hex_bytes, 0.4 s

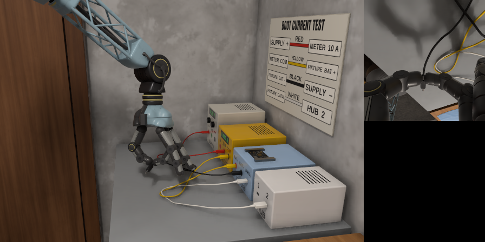R -85 387 861, 0 98 -21, 94 -8 -35, 1, tips 0 -15 159, 30 106 172, 0 9 160, -30 95 177. Camera 1261, 0 28 96, 100 0 0

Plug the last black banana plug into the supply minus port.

A1C85E6A16FE9732EAFFF800800800800800800800800800800800800
